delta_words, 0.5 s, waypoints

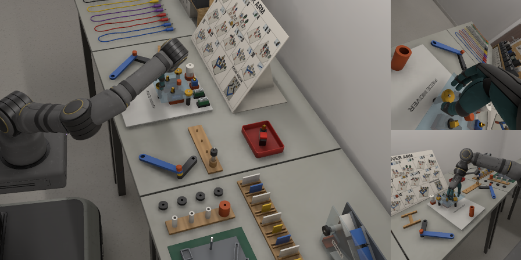R -73 1061 1270, 0 100 0, -33 0 94, 36, tips 12 15 104, 18 64 105, 4 64 105. Camera 1134, 3 71 71, 100 -4 0

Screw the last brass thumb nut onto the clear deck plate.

R down 9 away 1 tipaway 0t500499500i500500500m500500500
